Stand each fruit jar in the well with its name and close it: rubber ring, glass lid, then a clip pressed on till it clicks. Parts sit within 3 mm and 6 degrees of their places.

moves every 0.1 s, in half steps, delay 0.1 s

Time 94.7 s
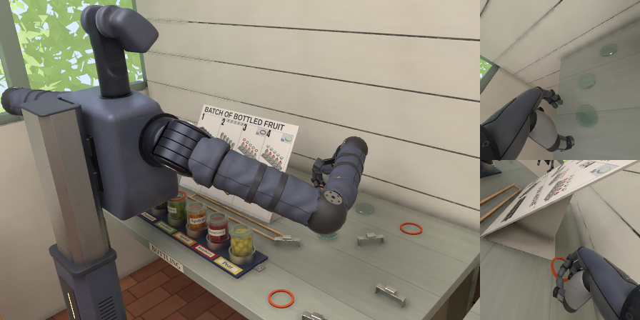C523 R554658550497600507452492588000t518537606i519553609m507545564r490543557l478542552e540617454 L399649651500600500464500407067t515494624i524413625m507413625r490460566l479461560e317584596

R434462422496468501500
R431462424496468501500
R426462428497468500500
R421464434497470500500
R415466442497470500500
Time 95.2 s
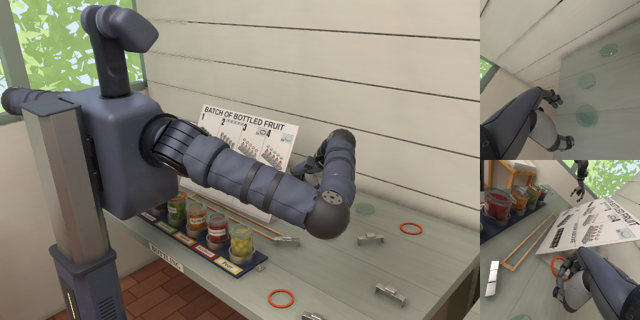C523 R536648529497600504429495570000t518537606i519553609m507546563r490543556l478542551e537608437 L399649651500600500464500407067t515494624i524413625m507413625r490460566l479461560e317584596

R409468451497468500500
R402472462497468500500
R396478477497468500500e503492500
R394484491497468500500
R393490509499468498500
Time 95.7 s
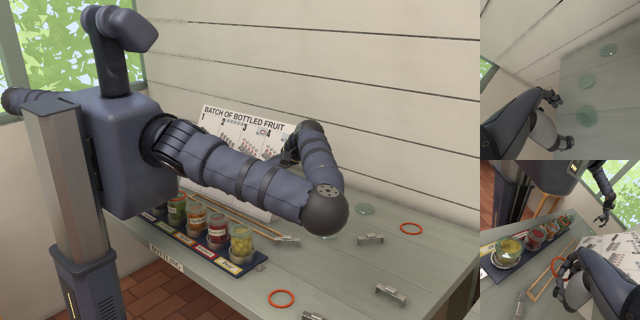C523 R511640517499600501412498547000t518537606i519553609m507546563r490543556l478542551e535601430 L399649650500600500464500407067t515494624i524413625m507413625r490460566l479461560e317584596

R393494522499468498500
R395498531499470498500
R396502532499470498500
R402508530499470498500
R412516527500474500500
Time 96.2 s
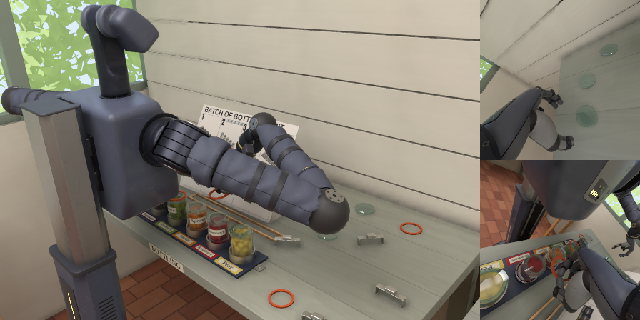C523 R482639522501600500402501520000t518537606i519553609m507546563r490543556l478542551e540616455 L399649651500600500464500407067t515494624i524413625m507413625r490460566l479461560e317584596

R438526521500480500500
R465530510502484499500
R487520503
hold
R500500500
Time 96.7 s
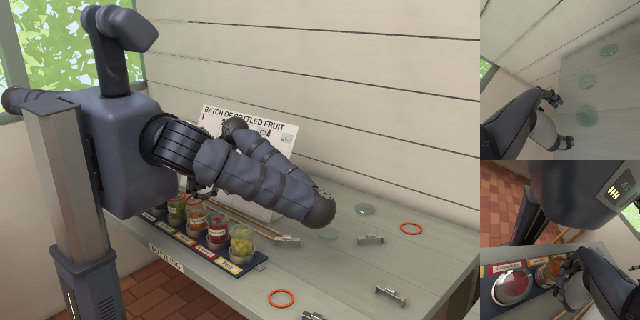C523 R468645526502600500400502502000t518537606i519553609m507546563r490543556l478542551e538626474 L399649651500600500464500407067t515494624i524413625m507413625r490460566l479461560e317584596

hold
hold
R498508497495500506500
R496518495490500510500
R498520497
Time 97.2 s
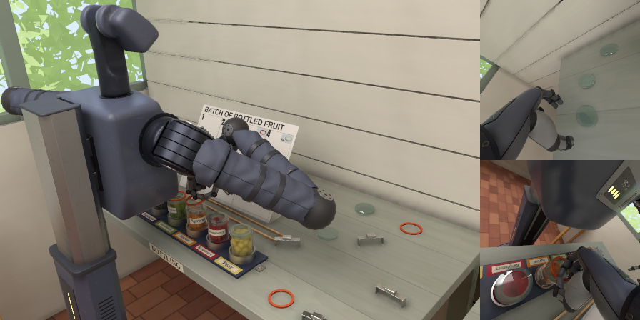C523 R467645526500600499400500502000t518537606i519553609m507546563r490543556l478542551e538626473 L399649651500600500464500407067t515494624i524413625m507413625r490460566l479461560e317584596

R499516498
R502510499
R504504499
hold
R503500500t501509496i502490494
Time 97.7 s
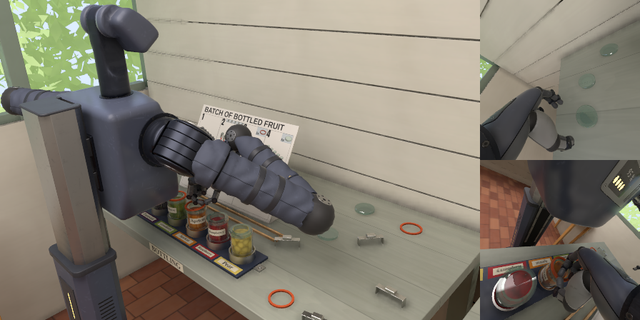C523 R467649525498600496400498502000t518537606i519553609m507546563r490543556l478542551e537628471 L399649651500600500464500407067t515494624i524413625m507413625r490460566l479461560e317584596

R503500500t501503499i501497498
Rt500499500i500501500
Rt500497500i499502500
Rt500496500i499504500
Rt500493500i499509500m500499503r500499502l500499502
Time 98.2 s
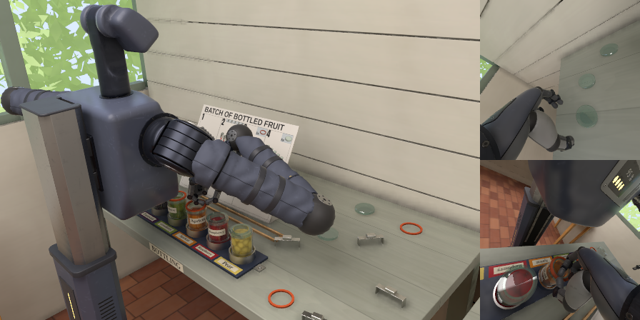C523 R468649526498600496400498502000t518537606i519553609m507546563r490543556l478542551e537628470 L399649651500600500464500407067t515494624i524413625m507413625r490460566l479461560e317584596

Rt500497500i499508499m500497504r500499504l500499503
Rm500498507r500498506l501498506
Rm500499507r500500504l501499504
Rm500501506r500500502l500500503
Rr500500502l500500502
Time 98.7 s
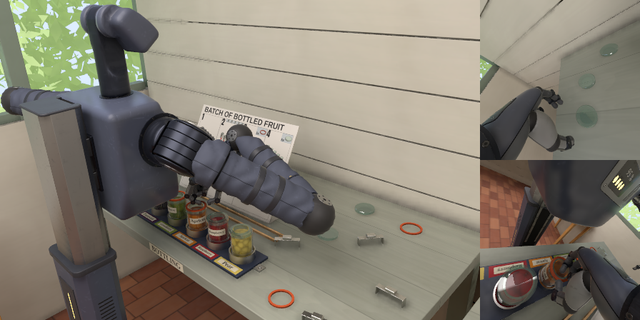C523 R468649526498600496400498502005t518532606i518562608m507543570r490542562l478540556e537628470 L399649651500600500464500407067t515494624i524413625m507413625r490460566l479461560e317584596

Ri500499500m499500502
Rr500500502
R500496500500502500500t500499500i500500499r500500502l501500501
R507476499500506500500i500501500r500499501
R520454500500512500500r500499501
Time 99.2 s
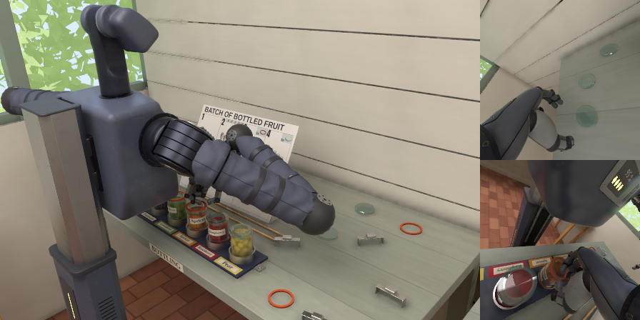C523 R468648526498600496400498503006t518532606i518562607m506543574r490542565l479540559e537628470 L399649651500600500464500407067t515494624i524413625m507413625r490460566l479461560e317584596

R552456498500524500500l500499501
R583470496500534503500r500499501
R600486496500538503500i500499500
R602496494501538502500
R602500497500538500500
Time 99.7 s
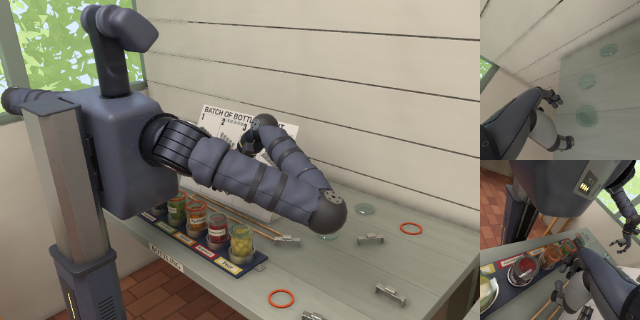C523 R487640525495600497405496530006t518531606i518563608m506543574r490540566l479539560e540618456 L399649650500600500464500407067t515494624i524413625m507413625r490460566l479461560e317584596

R602500497500536500500
R602500497502536499500
R603502496502538499500
R603502496502538499500
R602500497503538500500
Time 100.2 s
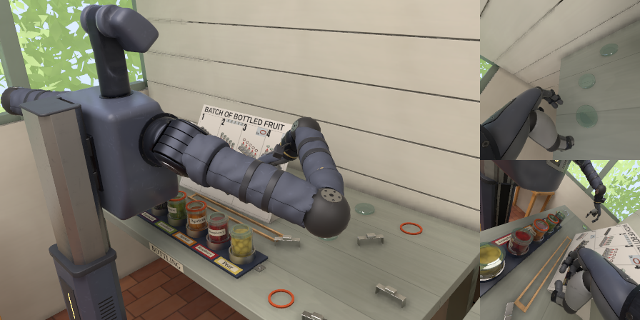C523 R514640525494600500421495561006t518531606i518562608m506543574r490540566l479539560e537607437 L399649651500600500464500407067t515494624i524413625m507413625r490460566l479461560e317584596

R602500497502538499500
R602500497500538500500
R602500497500538500500
R600500496502536499500
R600500496503536498500e500490497
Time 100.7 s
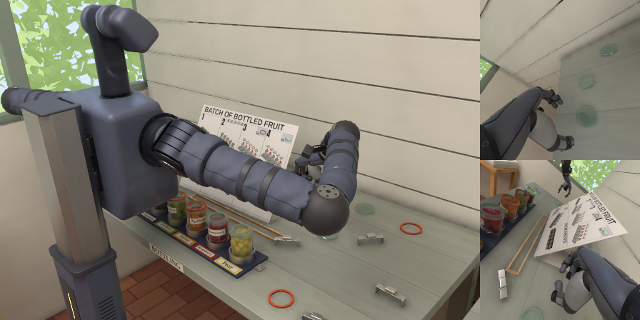C523 R542640525494600503447494585006t518531606i518562608m506543574r490540566l479539560e535602431 L399649651500600500464500407067t515494624i524413625m507413625r490460566l479461560e317584596

R602502497502538499500e503492500
R602502497502538499500e505498506
R602504497502538499500e508510517
R602506497500538497500e509514521
R599510497500538497500e510512523
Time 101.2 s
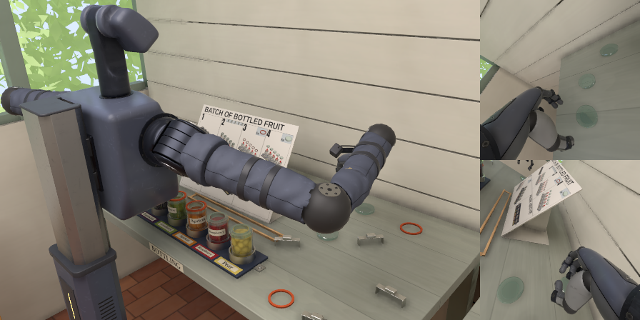C523 R570641524496600507480493598006t518531606i518562608m506543574r490540566l479539560e536602432 L399649651500600500464500407067t515494624i524413625m507413625r490460566l479461560e317584596

R599512497502538496500
R599516497502538499500
R597522498502538499500
R596530499500538497500
R593540499500536497500
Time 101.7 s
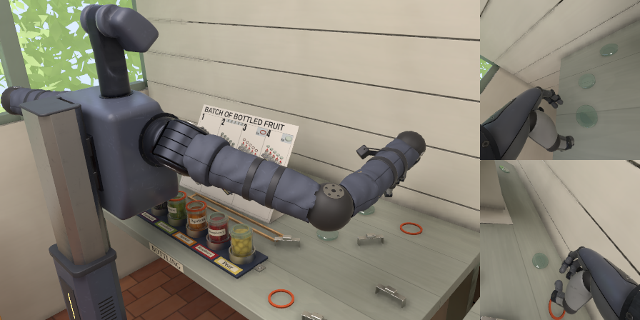C523 R597645523499600509515492599006t518531606i518562608m506543574r490540566l479539560e539606440 L399649651500600500464500407067t515494624i524413625m507413625r490460566l479461560e317584596

R586550499502536496500
R570564499499536496500
R553570500499536496500
R531564501500528497500
R514550502500520497500
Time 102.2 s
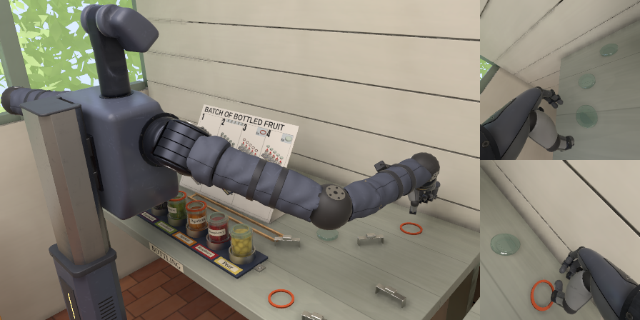C523 R616660523504600508546491588006t518531606i518562608m506543574r490540566l479539560e541612451 L399649651500600500464500407067t515494624i524413625m507413625r490460566l479461560e317584596

R504528502500510497500
R500510500
hold
hold
hold
R498518504
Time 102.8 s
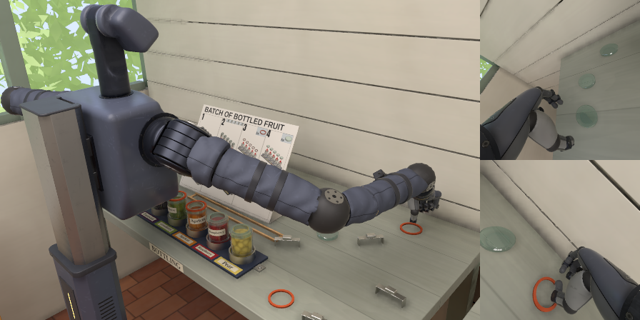C523 R617666523505599509551490585006t518531606i518562608m506543574r490540566l479539560e540614452 L399649651500600500464500407067t515494624i524413625m507413625r490460566l479461560e317584596

R496534505
R495538504500502500500
R498528501
R500516500
R500504500e502496499
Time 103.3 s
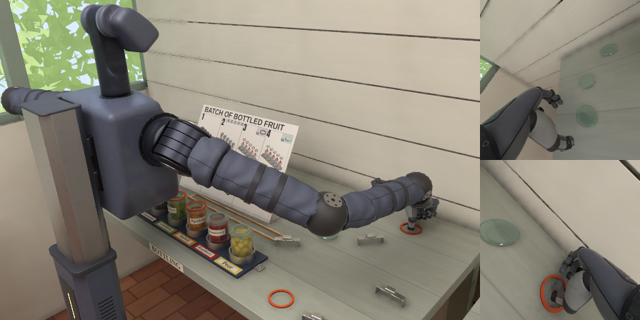C523 R616673524505600508552490585006t518531606i518562608m506543574r490540566l479539560e539617453 L399649651500600500464500407067t515494624i524413625m507413625r490460566l479461560e317584596

Rt500500501
Rt500503501i500496500
Rt500504501i500495500
Ri501495500
Rt500503500i501494499
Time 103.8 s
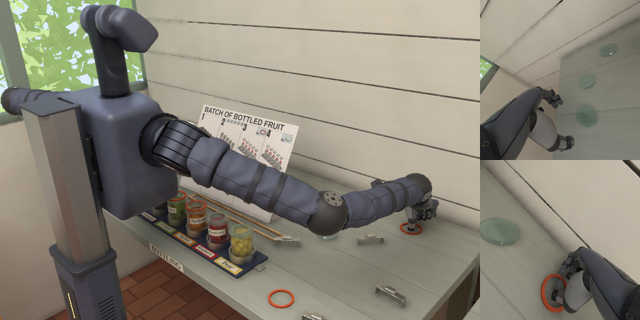C523 R616673524506599509552490585002t517534606i518560608m506543574r490540566l479539560e540617453 L399649650500600500464500407067t515494624i524413625m507413625r490460566l479461560e317584596

Ri501495499
Ri500495500
Rt500502500i500496500
Rt500502501i500499500
Rt500499500
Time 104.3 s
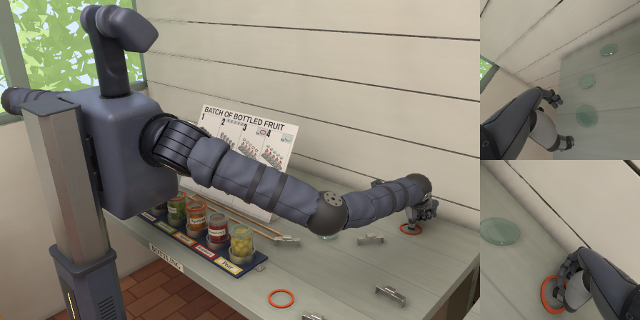C523 R616673524506599509552490585000t517537606i519554608m506543573r490540566l479539560e540617453 L399649651500600500464500407067t515494624i524413625m507413625r490460566l479461560e317584596

Rt501502498i501496497m500501500r500500499l500501499
Rm500501498r500500498l500501498
Ri501495498r500500497
Rt500504499m500500497l501500497
Rm500500497r500500497
Rt500505498i500494497l500501498
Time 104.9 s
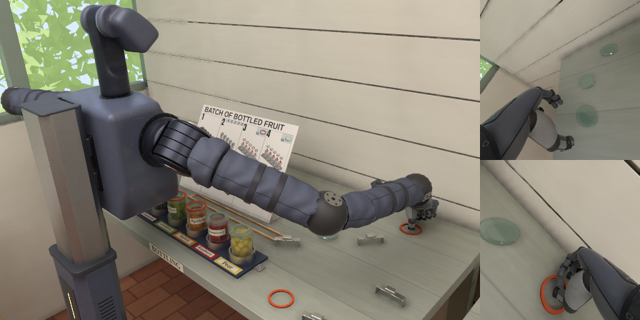C523 R617673524506599509552490585000t518537606i520553608m506544571r490540563l479539557e540617453 L399649651500600500464500407067t515494624i524413625m507413625r490460566l479461560e317584596

R500498500t501506497i501493496m500500497r500501498l500501498
R500480500
R500456500t501508496i502492495m500500498r500501498l500500498
R500448500t501506497i501493496m500500497r499500497l500501498
R500456500t500505498i500495497r499500497l500501498
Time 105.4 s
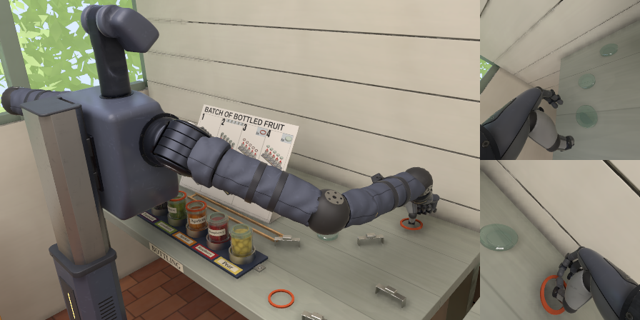C523 R616667524505599508552490585000t518537606i521552608m506544567r490541560l479540554e540615452 L399649651500600500464500407067t515494624i524413625m507413625r490460566l479461560e317584596

R500474500m500500497r500501498l500501498
Rm500501498r500501498
hold
hold
R500498500r500501499l500500499 L500498500
R501490502e501488502 L500490500e500492500
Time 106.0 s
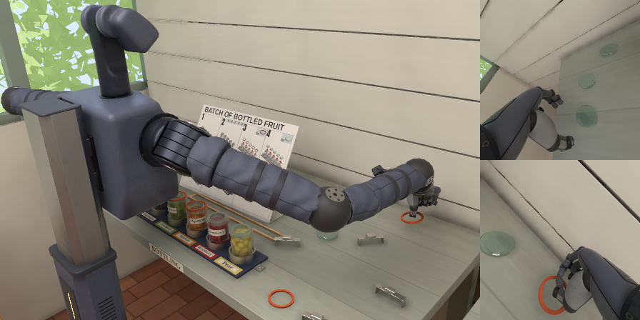C523 R616663524505599508552490585000t518537606i520552608m506545563r490542557l478542552e540613450 L399649651500600500464500407067t515494624i524413625m507413625r490460566l479461560e317584596

R501480502e501478502 L500480500e500480500
R500470500e500470500 L500472500e500468500
R499464498e499464498 L499464498e500462500
R499454498e500458497 L500454500e499460498
R500448500e500456497 L500448500e498460497
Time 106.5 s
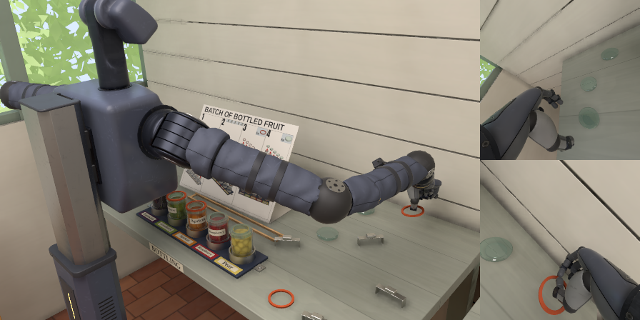C523 R617657524505599509552490585000t518537606i520552608m506545563r490543556l478542551e541607450 L399643651500600500464500407067t515494624i524413625m507413625r490460566l479461560e317578596

R500454500e500458500 L500452500e499462498
R500460500e500458500 L500460500e500458500
R500462500e500460500 L500462500e500458500
R502462499e500462500 L500462500e500462500
R500464500e500464500 L500462500e500462500
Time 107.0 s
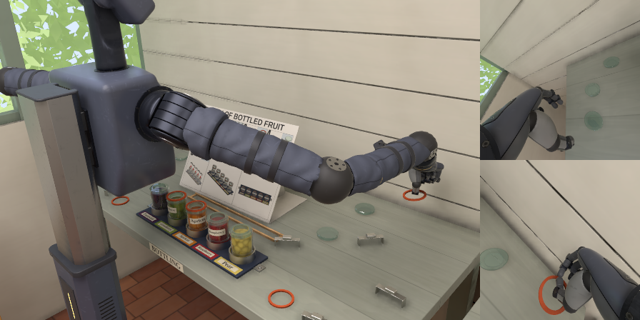C523 R617644524505599509552490585000t518537606i520552608m506545563r490543556l478542551e541595450 L399630651500600500464500407067t515494624i524413625m507413625r490460566l479461560e316567596

R500464500e500464500 L500464500e500464500
R500462500e500464500 L500464500e500466500
R499462498e499464498 L500462500e500464500
R499464498e500462500 L499464498e500462500
R500464500e500460500 L499464498e500460500
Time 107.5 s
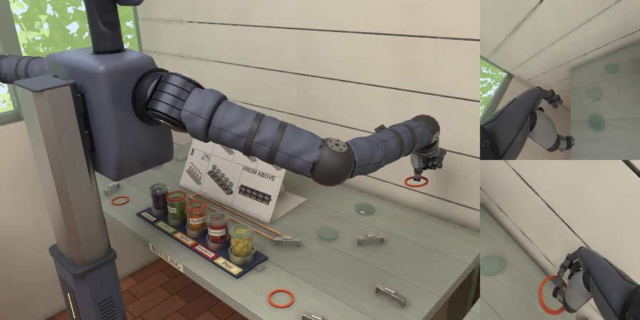C523 R617634524505599509552490585000t518537606i520552608m506545563r490543556l478542551e541585450 L399620651500600500464500407067t515494624i524413625m507413625r490460566l479461560e316557596

R500464500e500462500 L500462500e500462500
R500464500e498464501 L500464500e500462500
R500458500e500460500 L500458500e500458500
R500460500e500460500 L500460500e500460500
R500460500e500460500 L500462500e500462500
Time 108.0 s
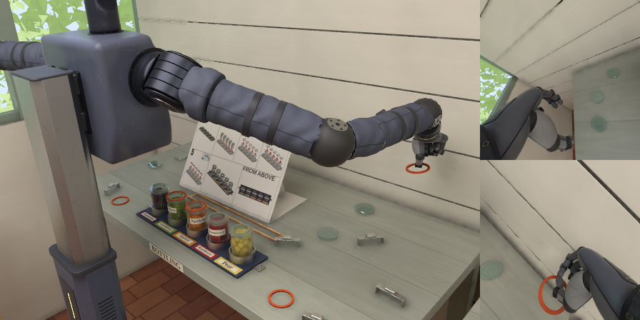C523 R617624524505599508552490585000t518537606i520552608m506545563r490543556l478542551e541575450 L399610651500600500464500407067t515494624i524413625m507413625r490460566l479461560e316547596

R500460500e500460500 L500460500e500460500
R500460500e500462500 L500460500e500460500
R500462500e500464500 L500462500e500462500
R498464501e500464500 L500464500e500464500
R500464500e500464500 L500464500e500464500
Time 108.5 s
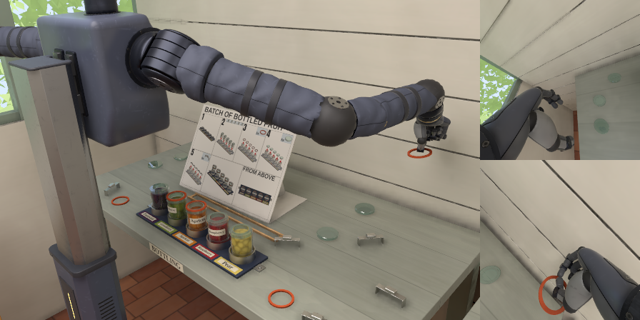C523 R617613524505599509552490585000t518537606i520552608m506545563r490543556l478542551e541564450 L399599651500600500464500407067t515494624i524413625m507413625r490460566l479461560e316536596

R500466500e500464500 L500466500e500466500
R500472500e498466501 L500472500e501466502
R500482500e498474501 L500482500e501470502
Re498488501
hold
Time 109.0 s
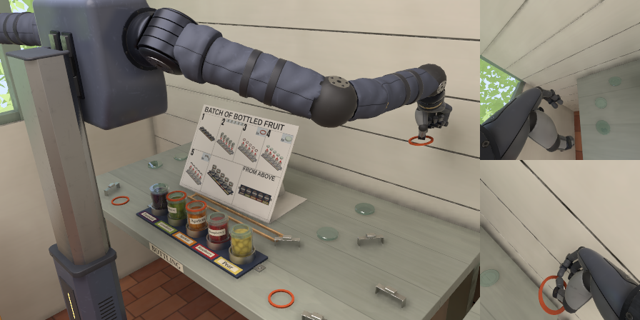C523 R617605524506599509552490585000t518537606i520552608m506545563r490543556l478542551e541555450 L399591651500600500464500407067t515494624i524413625m507413625r490460566l479461560e317527596

hold
hold
hold
B499500500
B491500499
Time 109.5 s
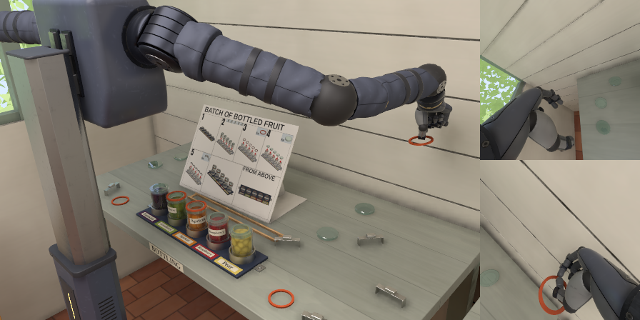C523 R617605524505599509552490585000t518537606i520552608m506545563r490543556l478542551e541555451 L399592651500600500464500407067t515494624i524413625m507413625r490460566l479461560e317526596

R499498498t501506497 B478500498
B469500497
B472500497
B484500497
hold
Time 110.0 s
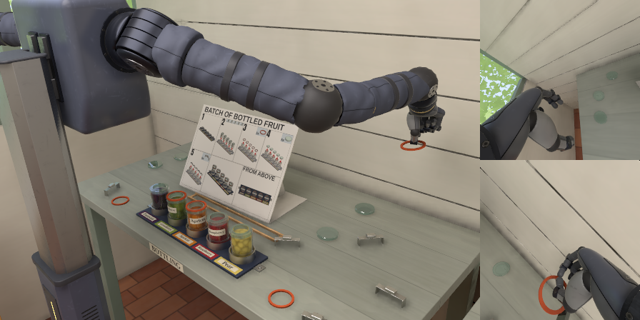C523 R607604514506599509552489584000t518537606i520552608m506545563r490543556l478542551e533555442 L390591641501600500464500407067t515494624i524413625m507413625r490460566l479461560e309526589

hold
hold
hold
hold
hold
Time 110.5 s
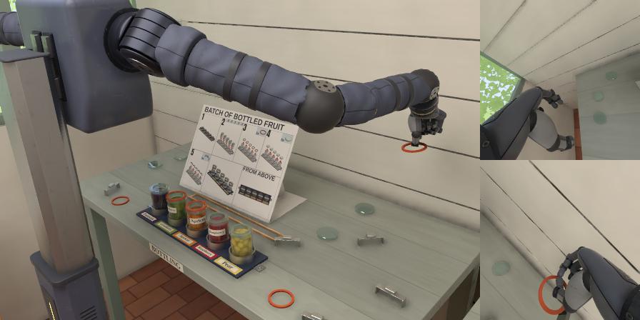C523 R609606515505600508553490584000t518537606i520552608m506545563r490543556l478542551e532555441 L392592643500600499464499407067t515494624i524413625m507413625r490460566l479461560e309526589

hold
hold
hold
R493528501500498500500
R472548494502496499500
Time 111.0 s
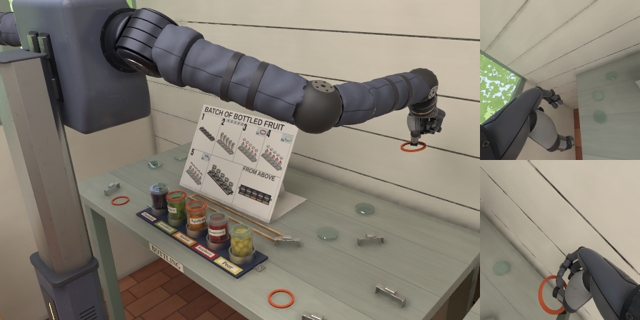C523 R608606515505599508553490585000t518537606i520552608m506545563r490543556l478542551e532555441 L392592643500600500464500407067t515494624i524413625m507413625r490460566l479461560e309526589

R443554489503494498500
R419548487503494498500
R403538489502494499500
R395524488503494500500t502507497i501494497
R392512488503494500500t502508496i501493496
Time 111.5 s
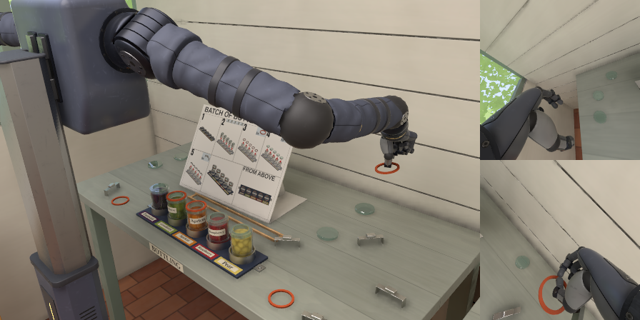C523 R589619512507599510548488587000t518537606i520552608m506545563r490543556l478542551e526557429 L391591642500600500464500407067t515494624i524413625m507413625r490460566l479461560e309526589

R389506487503494500500t502509495i501492495
R389504487503492500500t502510494i501491494
R391502486503492500500t502511493i501490493
R392500488503492500500t502512493i501489493
R390502489503494500500
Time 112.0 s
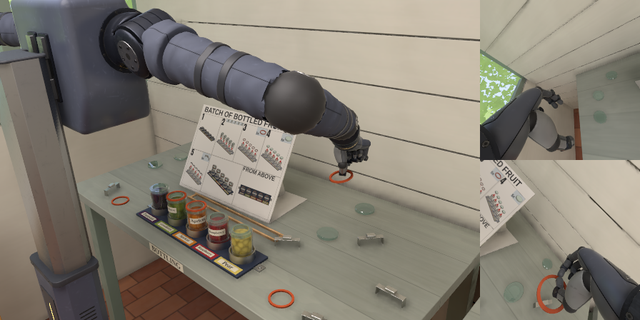C523 R560620508507599513542485589000t518537606i519552608m506545563r490543556l478542551e520544413 L391591642500600500464500407067t515494624i524413625m507413625r490460566l479461560e309526589

R392506488503494500500
R393506487503494500500
R393510487503492500500
R392514488503492500500
R395520488503494500500
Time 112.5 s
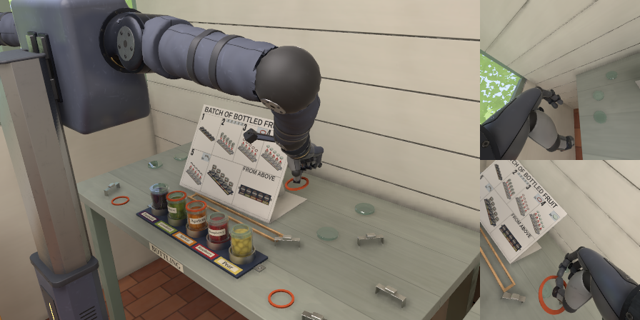C523 R530622504507598516536482592000t518537606i520552608m506545563r490543556l478542551e517534408 L391591642500600500464500407067t515494624i524413625m507413625r490460566l479461560e309526589

R396524487504494499500
R399536487504494499500
R405548488502492499500e475558487
R421562490502492499500
R439570494503494500500
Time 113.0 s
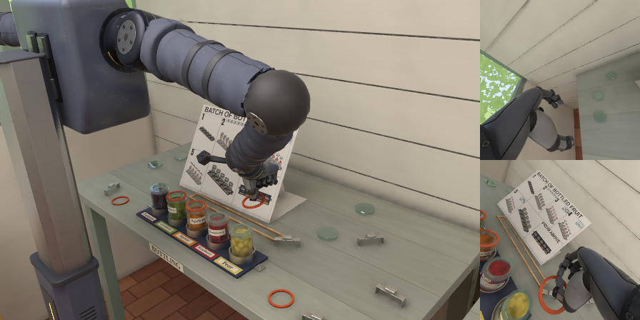C523 R503631501507598519530480593000t518537606i520552608m506545563r490543556l478542551e513542405 L391591642500600500464500407067t515494624i524413625m507413625r490460566l479461560e309526589

R462568494501496502500
R483552498500496500500
R494530499
hold
hold
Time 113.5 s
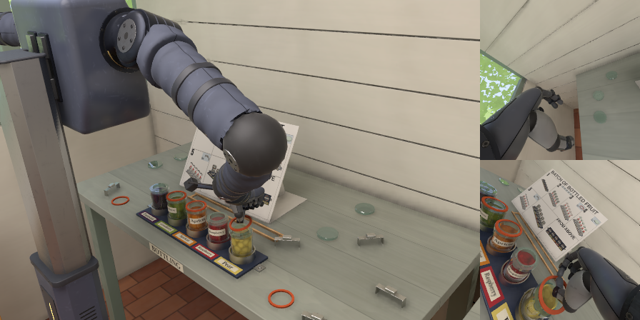C523 R496645500506598521527479594000t518537606i520552608m506545563r490543556l478542551e504557403 L391591642500600500464500407067t515494624i524413625m507413625r490460566l479461560e309526589

hold
R502500499502498509500
R502502499502498519500
R502504499501498524500
R500506497500498523500
R500514497501498514500
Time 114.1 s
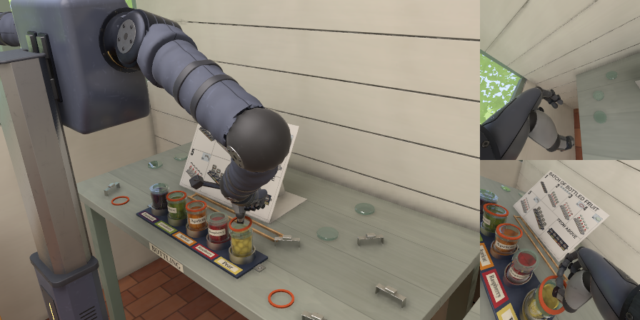C523 R496645500494598521528481594000t518537606i520552608m506545563r490543556l478542551e506555404 L391591642500600500464500407067t515494624i524413625m507413625r490460566l479461560e309526589

R499520496
R499516498
R498508501
R502502503
R502500503t502509495i501491494
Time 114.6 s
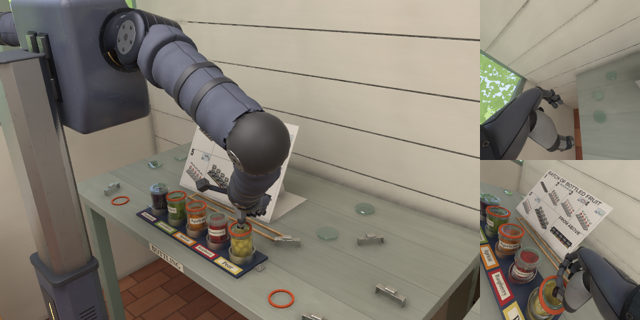C523 R496649499488597522529483594000t518537606i520552609m506545563r490543556l478542551e505557404 L391591642500600500464500407067t515494624i524413625m507413625r490460566l479461560e309526589

Rt501503498i500497498
Rt500499500i500501500
Rt501498500i501502500
Rt500496500i500504500
Rt500493501i500510500m500499503r500499502l500499501
